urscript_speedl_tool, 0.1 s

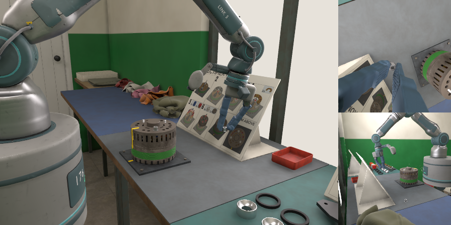R 170 273 803, -22 98 3, -96 -22 16, 12. Camera 399, 0 27 96, 100 0 0

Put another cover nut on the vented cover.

speedl(in_tool([-0.043, 0.188, -0.031, -0.03, 0.13, -0.52]), a=5)
rq_move(231)
